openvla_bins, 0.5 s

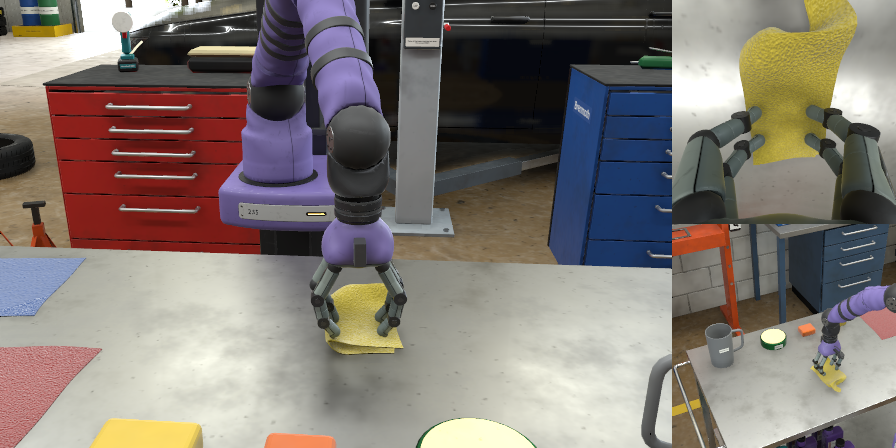R 29 130 875, 1 93 36, 100 -2 2, 48, tips 18 -32 147, 18 32 146, -18 32 146, -18 -31 146. Camera 1305, 0 -93 -36

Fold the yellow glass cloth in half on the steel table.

105 135 111 128 127 130 97 128 128 128 128 128 128 128 127 129 128 128 128
